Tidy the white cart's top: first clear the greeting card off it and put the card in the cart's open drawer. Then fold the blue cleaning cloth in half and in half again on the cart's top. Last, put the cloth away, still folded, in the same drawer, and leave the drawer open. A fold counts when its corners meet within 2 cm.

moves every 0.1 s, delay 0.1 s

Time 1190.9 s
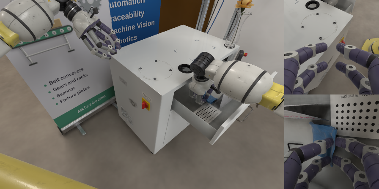C546 R598676418533590527429543444000t529494733i529519734m471512737r471487735e638593299 L459605438568570479471500404022t530524734i529476735m471476735r471524735e349574354

R494503495
hold
hold
hold
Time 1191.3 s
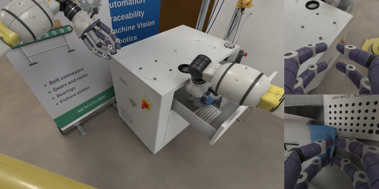C546 R595678415533591526429542444000t529494733i529519734m471512737r471487735e637594299 L459605438568570479471500404022t530524734i529476735m471476735r471524735e349574354

hold
R499499500t501512494i500477490m500470485r500527488
Rt501496498i500492495m500491492r500508494
R500499500t501478501i500510499m500515497r500486498
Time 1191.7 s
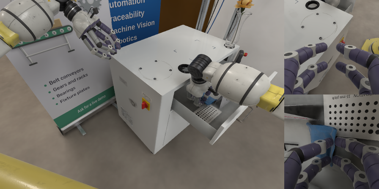C546 R595678415533591526429542444000t529494733i529519734m471512737r471487735e637593299 L459605438568570479471500404022t530524734i529476735m471476735r471524735e349574354

R500499500t500476502i500517501m500523498r500478500
R500499500t500477502i500519503m500524500r500476502
R500499500t500490500m500513500r500488501
R499499499i500503500m500504500
